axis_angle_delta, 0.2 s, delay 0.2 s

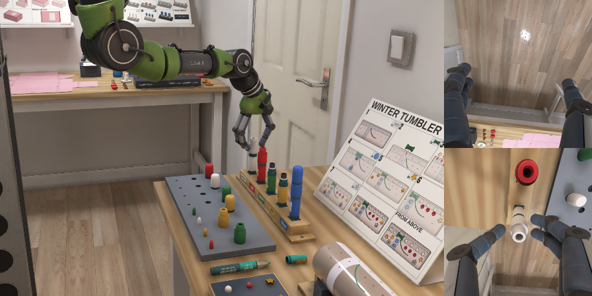R 550 -73 108, 0 0 -100, -99 -13 0, 36, tips 0 -27 145, 12 26 146, -12 26 146. L 253 741 238, 0 0 -100, -100 0 0, 126, tips 0 75 145, 12 -74 147, -12 -74 147. Base. Camera 22 -1178 519, 34 88 -33, 93 -36 2

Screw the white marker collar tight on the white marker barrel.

right position: 0.1 0.0 -0.1; rotation: -0.03 -0.33 0.94 0.2; gripper: 2.5; thumb: 0.0 0.5 -0.1; index: 0.0 -0.5 0.0; middle: 0.0 -0.3 0.0
left position: 0.0 0.0 0.0; rotation: 1.00 -0.09 -0.01 0.1
base: 0.0 0.0 0.0
